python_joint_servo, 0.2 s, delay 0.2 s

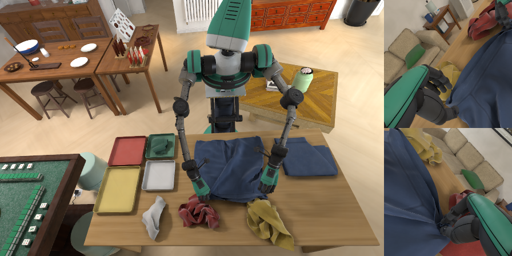R joints 74 20 -93 31 120 -27 -43, 713 -167 25, 15 9 -99, 83 52 17, 0, tips 14 37 125, 21 51 126, 6 52 127, -13 47 122, -28 49 110. L joints 75 28 -77 58 72 -42 3, 688 132 102, 6 -4 -100, -89 45 -7, 36, tips 15 -21 124, 21 -72 125, 4 -72 125, -13 -73 122, -28 -75 109. Torso joints 282. Base. Camera 1058 -146 1108, -61 -8 -79, -1 100 -9
right.servo_j([1.297, 0.341, -1.618, 0.548, 2.098, -0.469, -0.751])
right.gripper.move(0.000)
right.move_thumb(0.014, 0.037, 0.125)
right.move_index(0.021, 0.051, 0.126)
right.move_middle(0.006, 0.052, 0.127)
right.move_ring(-0.013, 0.047, 0.122)
right.move_little(-0.028, 0.049, 0.110)
left.servo_j([1.309, 0.492, -1.349, 1.018, 1.250, -0.737, 0.061])
left.gripper.move(0.036)
left.move_thumb(0.015, -0.021, 0.124)
left.move_index(0.021, -0.072, 0.125)
left.move_middle(0.004, -0.072, 0.125)
left.move_ring(-0.013, -0.073, 0.122)
left.move_little(-0.028, -0.075, 0.109)
torso.move(0.282)
base.move(0.000, 0.000, 0.000)

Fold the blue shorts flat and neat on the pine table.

right.servo_j([1.295, 0.338, -1.615, 0.542, 2.099, -0.471, -0.756])
right.gripper.move(0.001)
right.move_thumb(0.020, 0.076, 0.105)
right.move_index(0.019, 0.029, 0.115)
right.move_middle(0.005, 0.038, 0.119)
right.move_ring(-0.013, 0.047, 0.121)
left.servo_j([1.323, 0.262, -1.410, 0.794, 0.965, -0.744, 0.511])
left.move_middle(0.004, -0.073, 0.126)
left.move_ring(-0.013, -0.072, 0.122)
